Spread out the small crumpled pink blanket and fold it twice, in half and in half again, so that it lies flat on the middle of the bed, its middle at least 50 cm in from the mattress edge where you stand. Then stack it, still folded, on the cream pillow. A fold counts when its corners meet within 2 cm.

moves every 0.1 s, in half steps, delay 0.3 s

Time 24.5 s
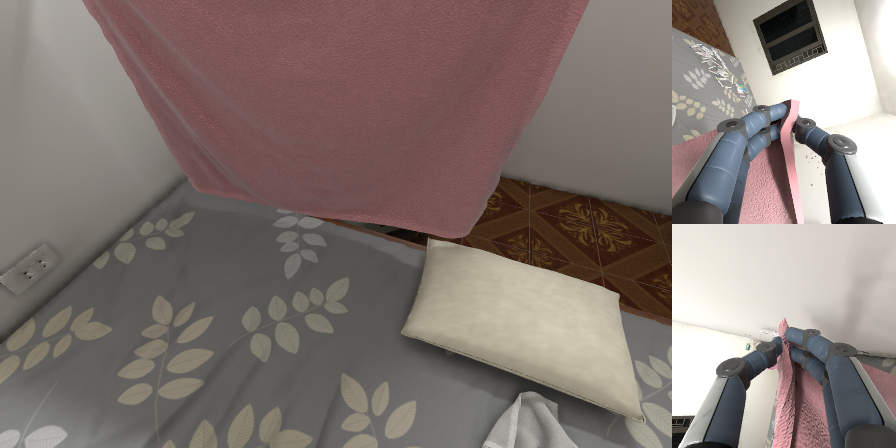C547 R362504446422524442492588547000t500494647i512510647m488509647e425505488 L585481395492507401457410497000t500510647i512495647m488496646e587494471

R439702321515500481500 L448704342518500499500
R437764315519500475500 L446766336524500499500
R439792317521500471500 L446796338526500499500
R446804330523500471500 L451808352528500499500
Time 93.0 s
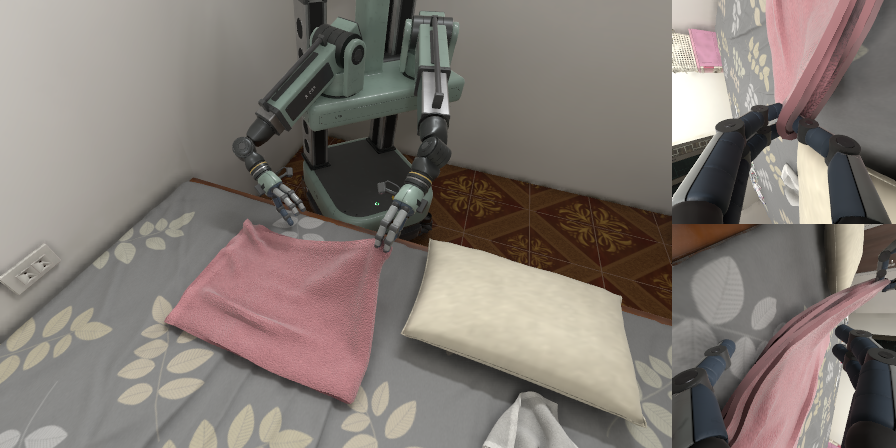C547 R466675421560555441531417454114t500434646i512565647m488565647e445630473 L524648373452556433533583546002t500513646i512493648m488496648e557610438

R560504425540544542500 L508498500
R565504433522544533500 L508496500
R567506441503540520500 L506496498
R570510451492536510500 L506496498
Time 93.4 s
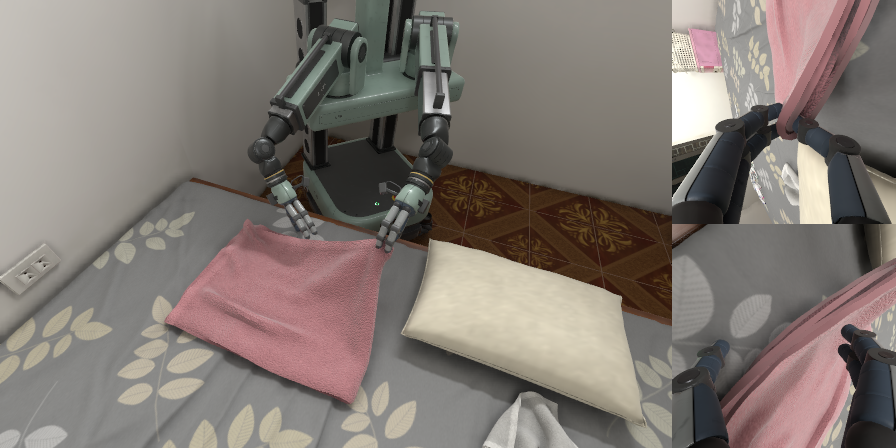C547 R475677407536583457534445423121t500430646i512569647m488569647e466618453 L525647372452556433533583546002t500513646i512493648m488496648e558610438

R570512455486532505500
R564510453480526503500
R552506451476518501500
R535502446478508499500
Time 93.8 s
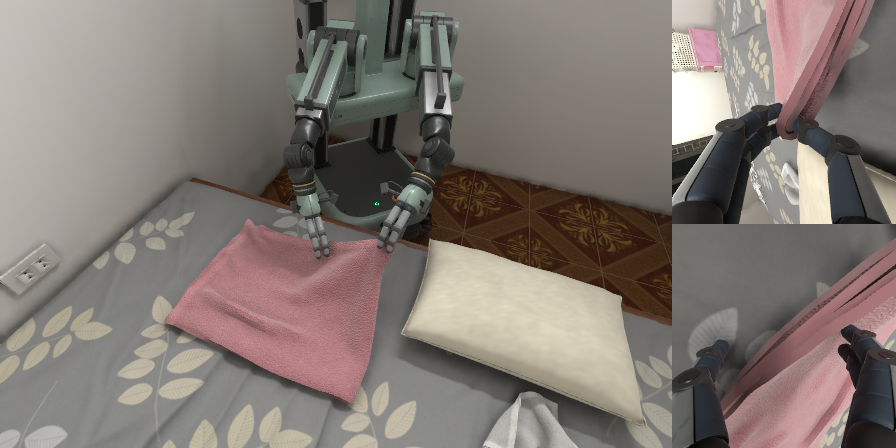C547 R484679398517588456523453415122t500430646i512569647m488569647e479617448 L526647372452556433533583546002t500513646i512493648m488496648e559609437

R523500443480498497500
R513502437482492497500t500501500
R511502437480490497500
R507504444482492497500
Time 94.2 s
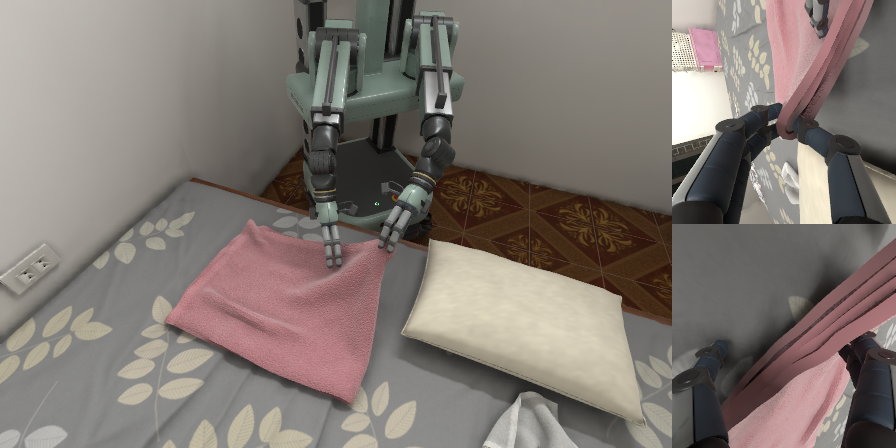C547 R494679388509582444513443419123t500429645i512569647m488569647e490621445 L526647372452556433533583546002t500513646i512493648m488496648e559609437

R506504456484494497500t500502501
R505506470t500502501 L502498500
hold
hold
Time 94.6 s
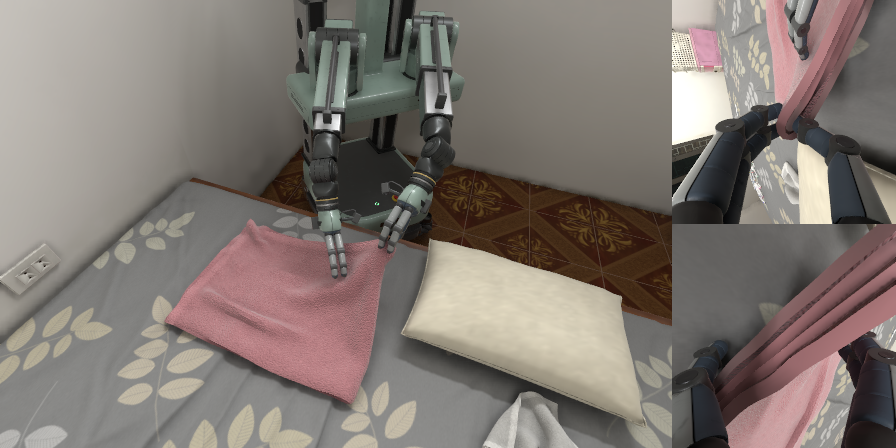C547 R496678379513578439516437424122t500429645i512569647m488569647e490622440 L526647372452556433533583546002t500513646i512493648m488496648e559610437

R502506494494498498500
hold
Rt500501501
hold
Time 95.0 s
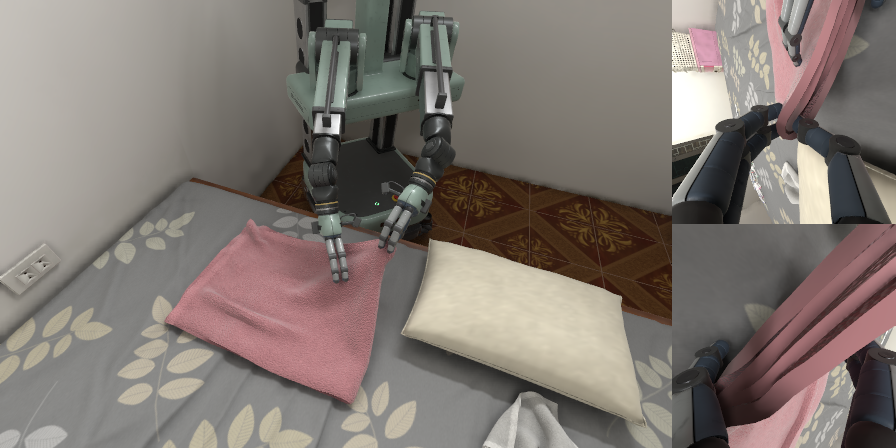C547 R496678376514576437517435426121t500430645i512569647m488569647e489623438 L526647372452556433533583545002t500513646i512493648m488496648e559610437

hold
R490504500496510498500t500504501i500497501m500498501
R476504503496520498500t500513502i500491502m500491502
R462504508496528500500t500523504i500482504m500482504
R451502516498530500500t500532502i500475503m500475503
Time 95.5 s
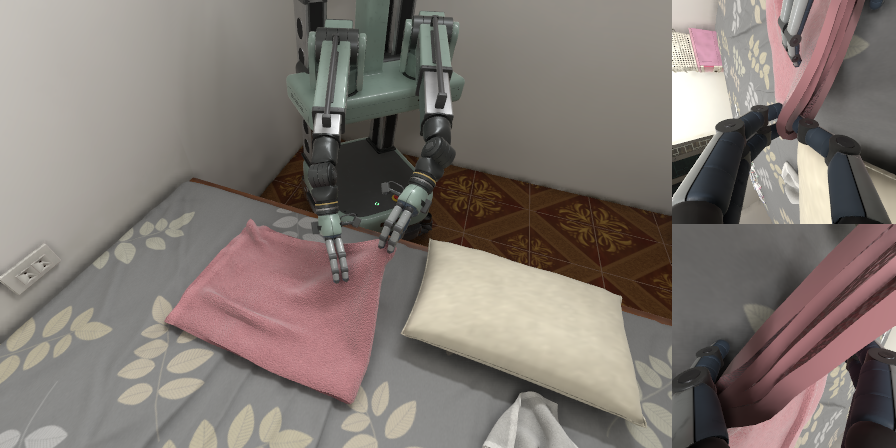C547 R496678376514576436517435426121t500431646i512569647m488569647e489623438 L526647372452556433533583546002t500513646i512493648m488496648e559609437

R445502523500532500500t500526500i500478502m500478502
R439504525502532500500t500518498i500484500m500484500
R437504525502532500500t500511496i500489498m500489498
R437504527502532500500t500508496i500491497m500491497
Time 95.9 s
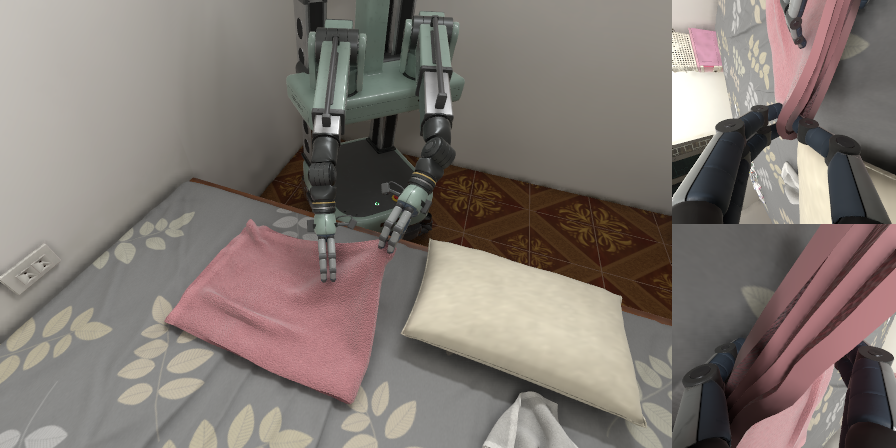C547 R489679377504575434505434425075t500457649i512549650m488549650e489624440 L526647372452556433533583546002t500513646i512493648m488496648e559609437

R439504529502532500500t500470497i500517497m500517497
R439504531502532502500t500485500i500499498m500499498
R441502531502532502500t500478498i500510498m500509498
R441502531502534500500t500494499i500506499m500506499
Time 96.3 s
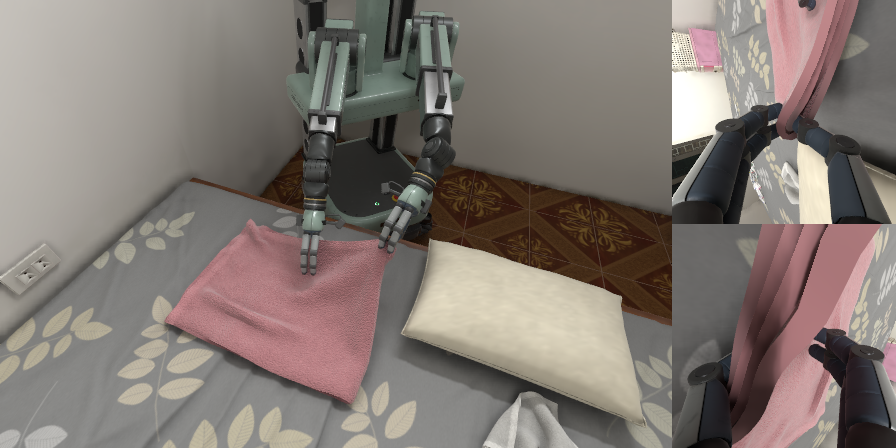C547 R479680382492576436490435425046t500472646i512534648m488535648e487624444 L526647372452556433533583546002t500513646i512493648m488496648e559609437

R442502533502534500500i500510499m500510499
R442504533502534500500t500502501i500504500m500505500
R446504533502532500500
R446504533500530502500t500503500i500499500
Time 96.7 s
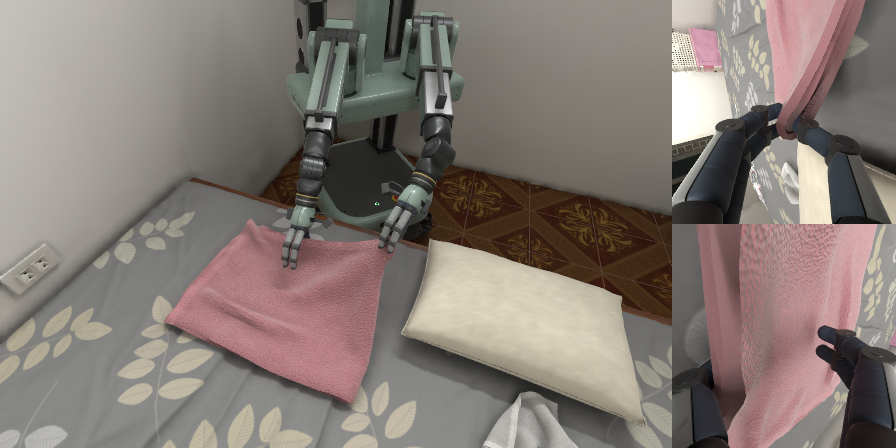C547 R466681388479577440474436428083t500447645i512548647m488548647e483624448 L526647372452556433533583546002t500513646i512493648m488496648e559609437

R445504531500524502500t500507500i500495500m500495500
R447504531500518502500t500514499i500490500m500490500
R447504529502516500500t500522497i500483499m500483499
R449502528502514500500t500523496i500482498m500482498
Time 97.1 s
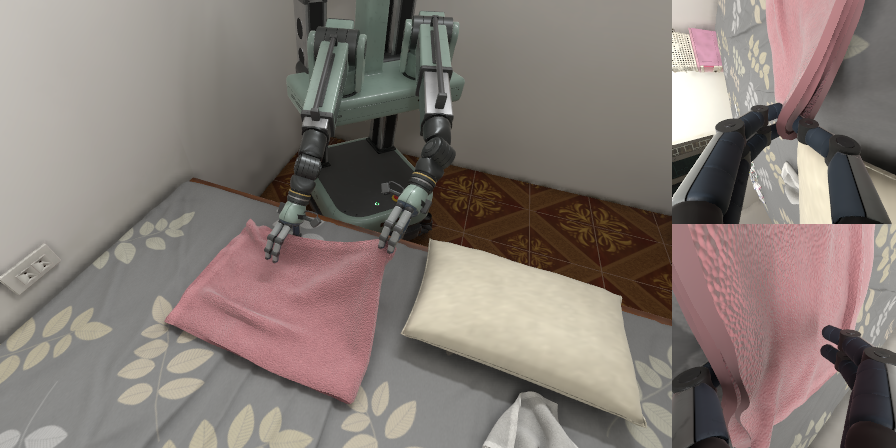C547 R458682393469577444462436433079t500452646i512548647m488549647e482625449 L526647372452556433533583546002t500513646i512493648m488496648e559609437

R449502528502514500500t500495501i500501500m500500499
R449502528502514500500t500488502i500504500m500504500
R451502528502514500500t500483502
R455502526502514500500t500490501m500502501
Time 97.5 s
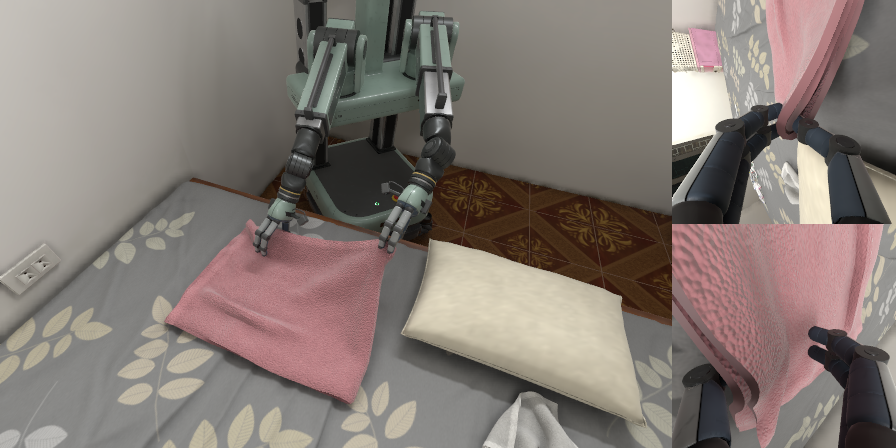C547 R449683398464578448456437436041t500474643i512532646m488532646e477625452 L526647372452556433533583546002t500513646i512493648m488496648e559609437

R463502522500514500500t500497500i500501500
R471502515500512500500t500498500
R482502509498508502500t500499500
hold
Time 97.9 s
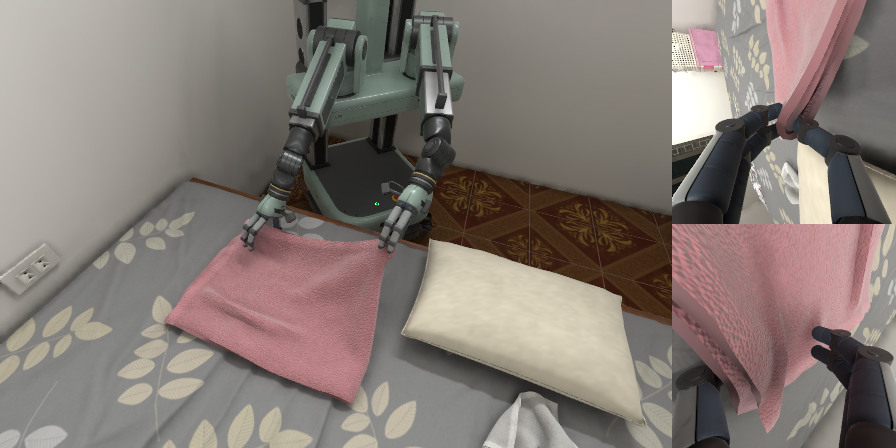C547 R440683403461578452451438439061t500460646i512538646m488538646e472625454 L526647372452556433533583546002t500513646i512493648m488496648e559609437

hold
hold
hold
hold
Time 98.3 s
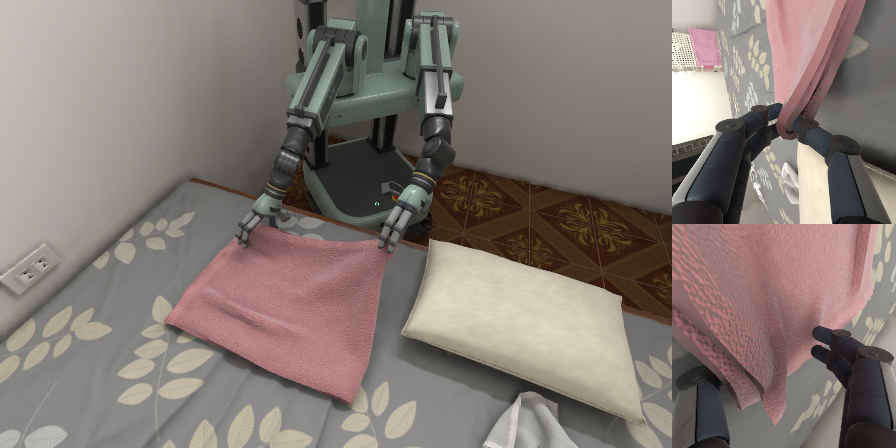C547 R437683404458578453448437442060t500461645i512538646m488538647e471626454 L526647372452556433533583546002t500513646i512493648m488496648e559609437

R500500500502500498500t500502501i500497501m500496500
R502500502504500498500t500504501i500495501m500495500
R502500504506500496500t500505500i500495500m500495500
R504500506t500505500i500495500m500495500
R504498506504500496500t500505500i500494500m500495500
R504498506504500496500t500505500i500495500m500495500
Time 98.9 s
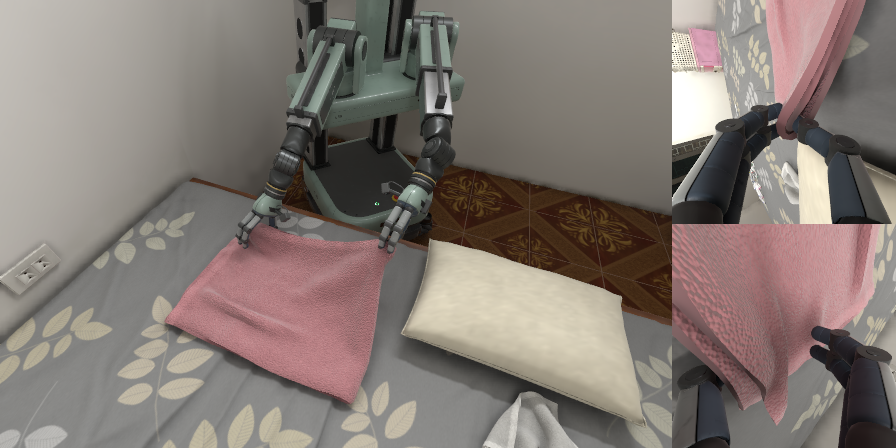C547 R437684404459579454447439442055t500463646i512535647m488535647e470625454 L526647372452556433533583546002t500513646i512493648m488496648e559609437

R504498506506500496500t500506500i500495500m500495500
R504500508506498496500t500506500i500495500m500494500
R504498508506500496500t500506500i500495500m500494500
R504498508504500496500t500506500i500495500m500495500
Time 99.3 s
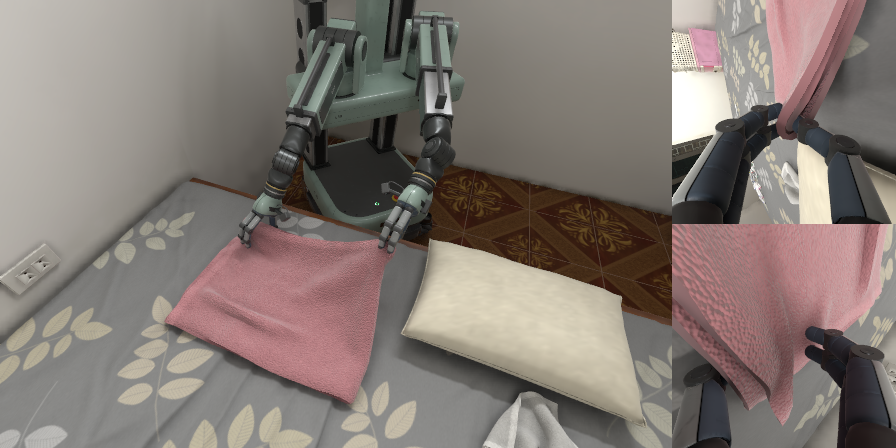C547 R438684405461581456446441440045t500468646i512530647m488530647e470625454 L526647372452556433533583546002t500513646i512493648m488496648e559609437

R504498508504500496500t500506500i500495500m500494500
R504500508504500496500t500506500i500495500m500494500
R504500508506500496500t500506500i500495500m500494500
R504498508506500496500t500506500i500495500m500494500
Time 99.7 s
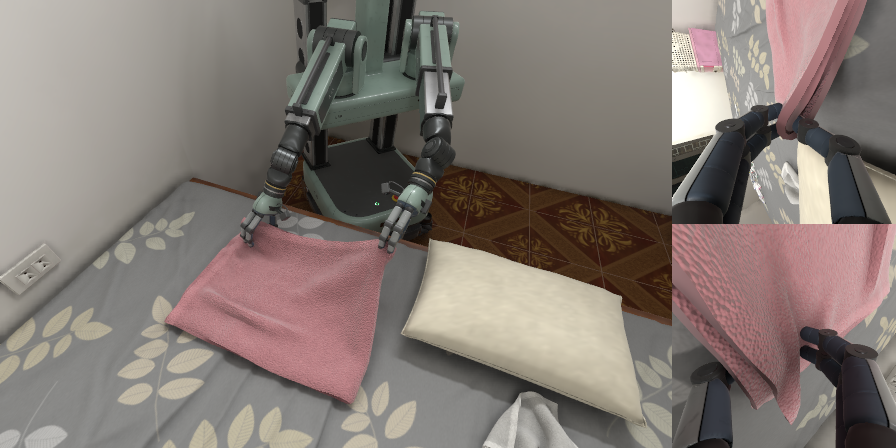C547 R439684407463583459444444438032t500475646i512525647m488524647e470624454 L526647372452556433533583546002t500513646i512493648m488496648e559609437

R504498508506500496500t500506500i500495500m500494500
R504498508506500496500t500506500i500495500m500494500
R504498506t500506500i500494500m500494500
R504498504t500507499i500494499m500493499
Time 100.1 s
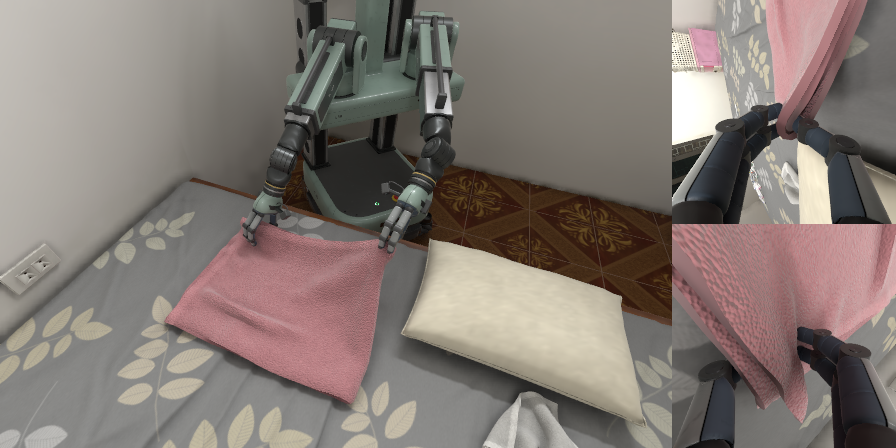C547 R439684408465585462443448437018t500482646i512519647m488517647e469623453 L526647372452556433533583546002t500513646i512493648m488496648e559609437

Rt500507499i500494499m500492499
Rt500505499i500493499m500491498
Rt500502499m500494498
R500496500i500493499m500496498
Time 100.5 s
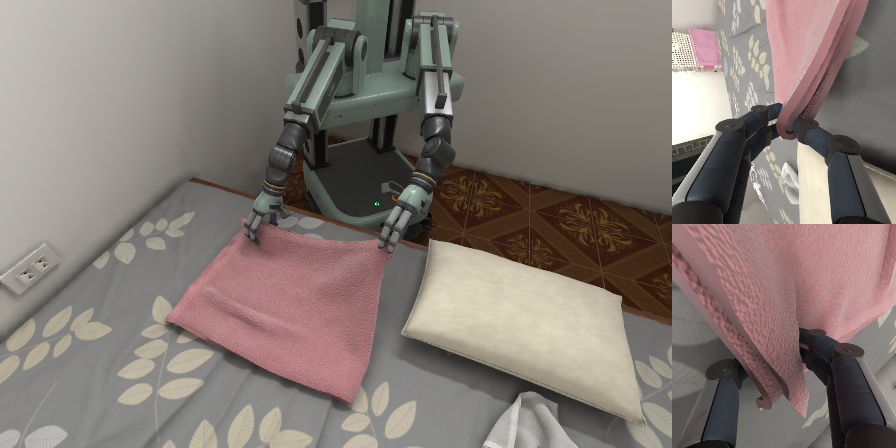C547 R440684409467587463442450435010t500487646i512514647m488514648e469622453 L526647372452556433533583546002t500513646i512493648m488496648e559609437

R498486494500500502500i500492499 L502500500
R491474486496500506500i500492499 L504504498500498500500
R485454475492502510500i500492499 L508508494500494500500
R478438467487504517500i500491498 L510512492500490500500
R474424459485504521500i500490498 L510514490500490500500
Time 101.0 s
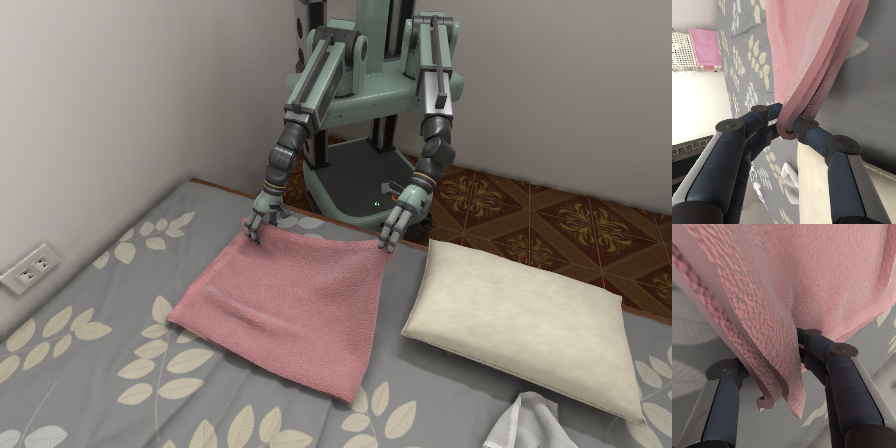C547 R440683408466586463442450436009t500485647i512511648m488513648e469621453 L526648371452556433533583546002t500513646i512493648m488496648e559610437

R472422457483502523500t500514494i500488494m500489495 L512516489498490500500
R474428461481502521500t500524488i500480489m500481491 L510516490498490500500
R478438467483502519500t500532482i500474485m500475488 L510514492500490500500
R487456479489502513500m500476488
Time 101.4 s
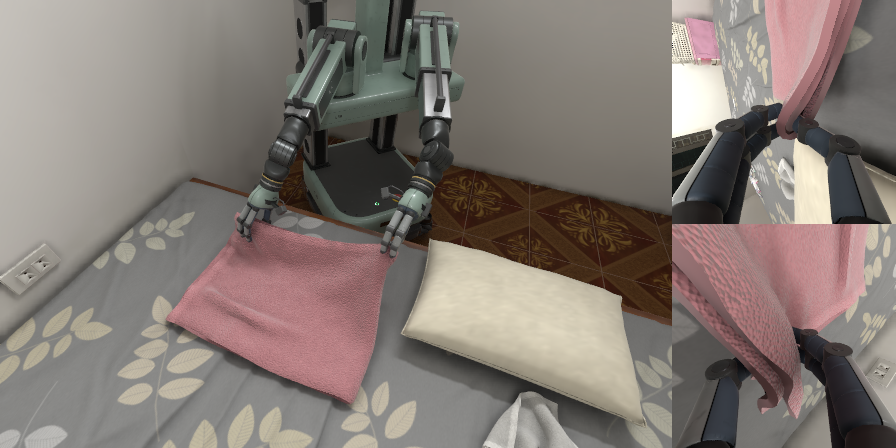C547 R436673403458580458446441440009t500485647i512508649m488513648e470617451 L527650370455556431531583547002t500513646i512493648m488495648e558611437

R493474488 L506502498500496500500
R498490496496500504500
L502500500
R500498500
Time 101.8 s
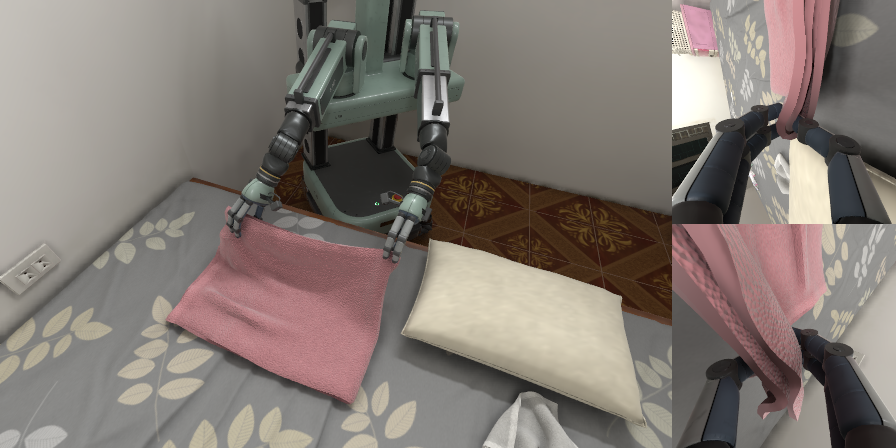C547 R432663397450572452452431447005t500488645i512508648m488511647e471613449 L529652368459556428528583549002t500513646i512493648m488495648e558614437

R500498500500500500500
hold
hold
R500496502
hold
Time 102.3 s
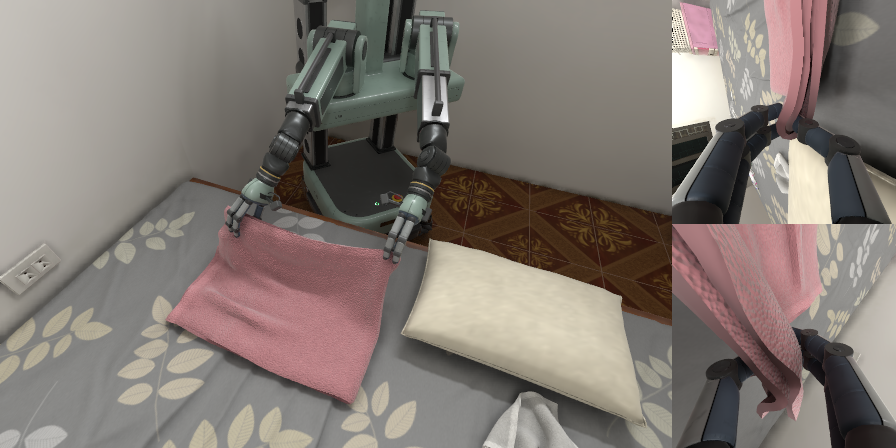C547 R432663397449571452452430447005t500488645i512508648m488511647e471613449 L529653368459556428528583549002t500513646i512493648m488495648e558614437

hold
hold
hold
hold
R500498500
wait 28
R500496500 L500496500
R498488496 L498488500
R493476488 L496480500
R487458481494496504500 L492466498496498502500
R481442471486492511500 L488454499492494504500
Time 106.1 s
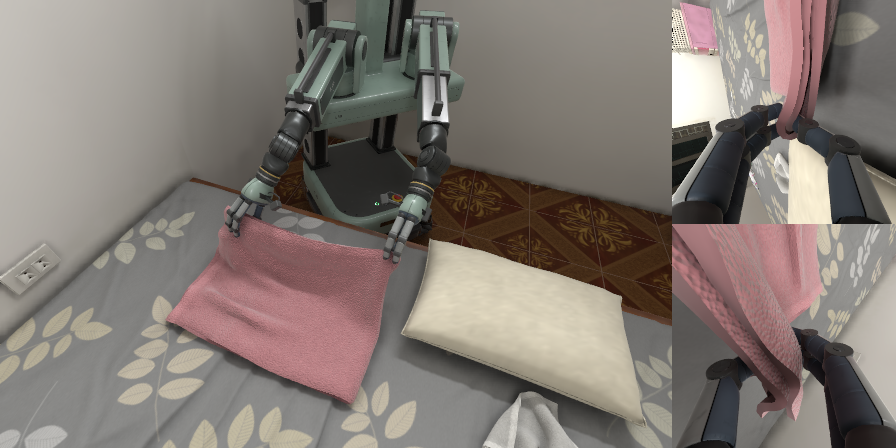C547 R432663397449571452452430447005t500488645i512508648m488511647e471613449 L529652368459556428528583549002t500513646i512493648m488495648e557614437

R474422461479488515500 L482438499488490507500
R468406452475486517500 L476424499484488509500
R463394446473484517500 L474414497482488509500t500469482
R459388442473484519500 L472408497482488509500
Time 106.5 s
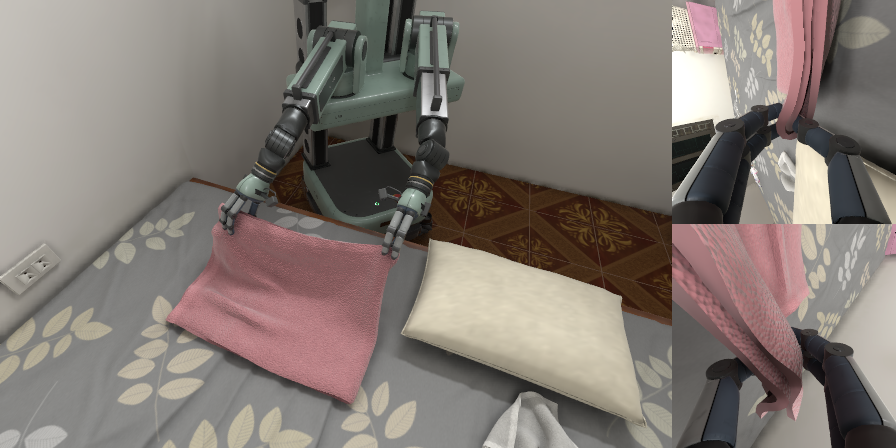C547 R429654392448566446457425450005t500488645i512509648m488511647e469609448 L527645368460553425525585546001t500513646i512493648m488495648e555610438

R457386438473484519500t500528484 L468406500482488509500
R455388436473484519500 L464408504482488507500
R453390432473480517500 L460410508482486507500
R449394430473476515500 L455412512480484507500
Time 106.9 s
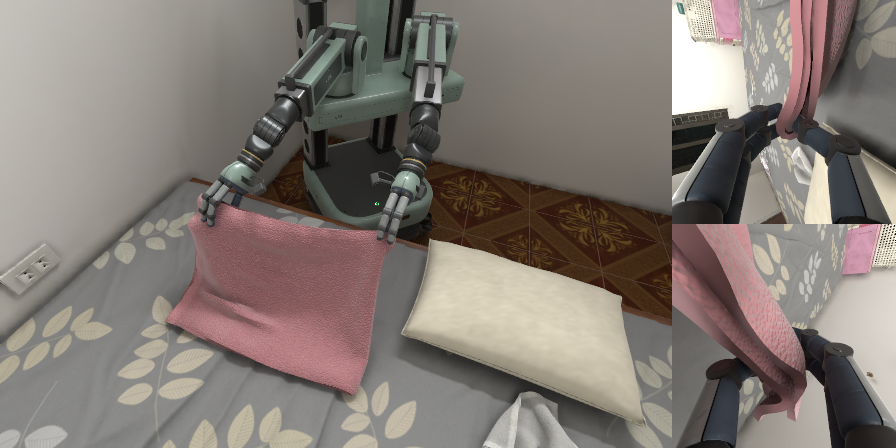C547 R422636381448551432469414459004t500488645i512509648m488511647e463602446 L522630367463543418518590539001t500512646i512493648m488495648e550602442

R444400427475474515500 L445412517478482507500
R440406425475474515500 L439418523478482507500
R441418429475474513500 L437428525478482507500
R445430435477474511500 L441440525480480507500
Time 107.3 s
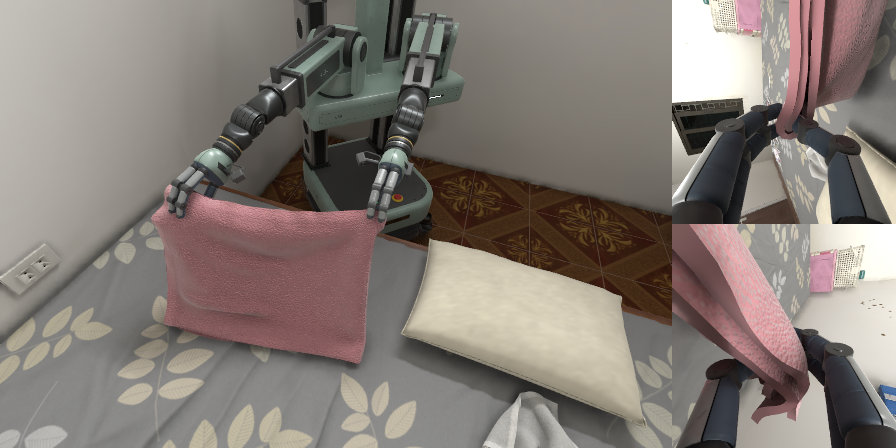C547 R415620371453538420480407468004t500489645i512509649m488511647e456596442 L515617368469534411512594532001t500512646i512493648m488495648e543596446

R451444440478472509500 L443450525480482507500
R455452446480472509500 L447456525480482505500
R464460456482478507500 L455464522484486505500
R474470467 L467474518
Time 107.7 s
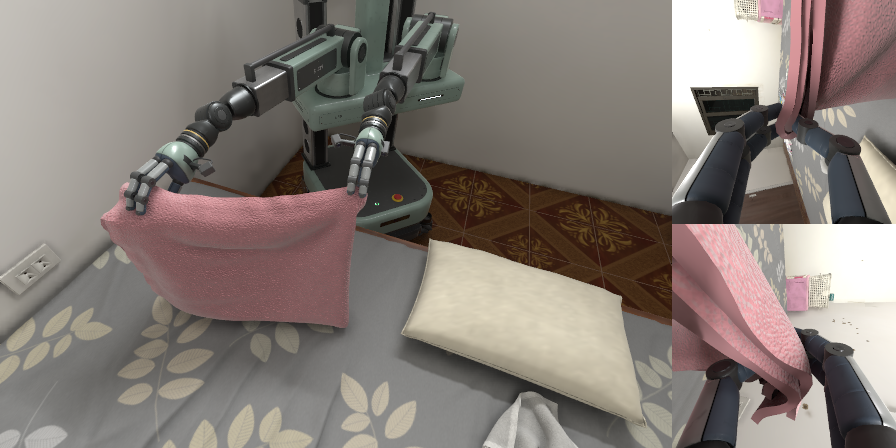C547 R404606357466522409491403480004t500489645i512509649m488511647e439592434 L503605373479521405505598521001t500512646i512493648m488495648e527592454

R485480479494494504500 L481482511
hold
hold
hold
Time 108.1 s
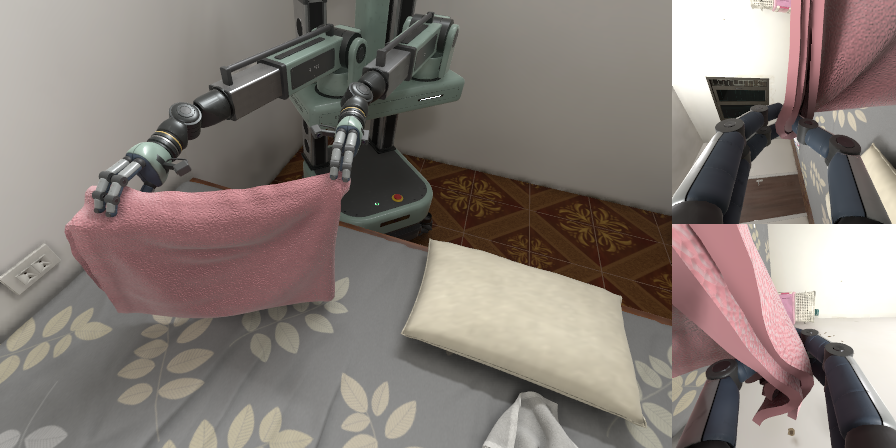C547 R399601351474515405495401486004t500489644i512509649m488511647e430592430 L497600376484515402502599515001t500512646i512492648m488495648e520591457

hold
hold
hold
L504498502
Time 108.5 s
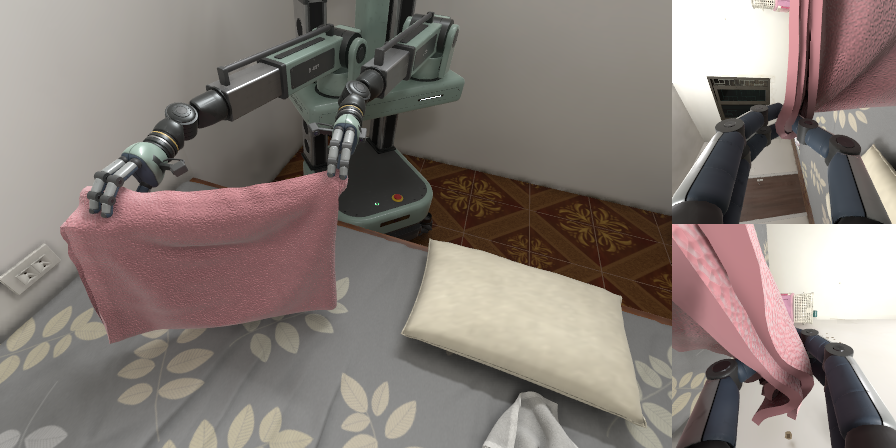C547 R398600350474514404496401486004t500489644i512509649m488511647e429591429 L496600376484514402502599514001t500512646i512492648m488495648e518591457

hold
hold
hold
hold
